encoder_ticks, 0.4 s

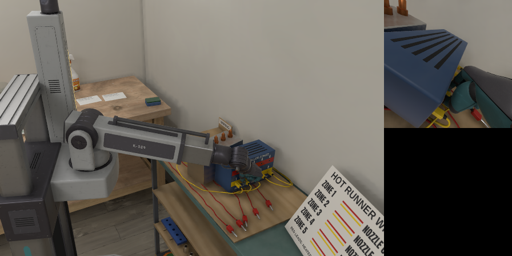R joints 11 80 87 36 -61 -47, 669 -3 915, -10 20 -97, 89 46 0, 0, tips 17 42 121, 15 67 123, 7 33 70, -8 29 64, -17 31 56. Torso joints 704. Base. Camera 249 -1257 1884, 13 87 -48, 99 -14 1
2175,2960,87,2460,1355,1517,0,17,42,121,15,67,123,7,33,70,-8,29,64,-17,31,56,704,0,0,2048

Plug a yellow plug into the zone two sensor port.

2174,2959,87,2460,1356,1517,3,16,32,121,15,74,123,7,33,76,-8,30,69,-17,30,61,704,0,0,2048
